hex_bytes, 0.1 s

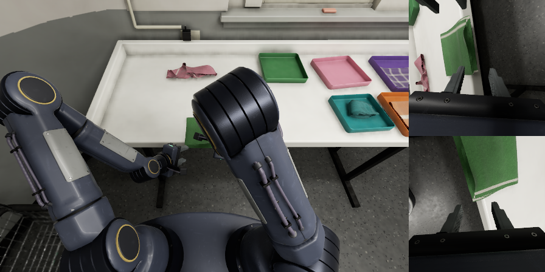R 63 672 411, 0 86 50, 16 -50 85, 53. L -83 686 371, 42 67 61, -22 73 -65, 45. Base. Head 0 56. Camera 748, 0 83 56, 100 0 0

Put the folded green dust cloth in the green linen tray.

7F87D98137718267959367E580B8208507717ED8F0800800800800800
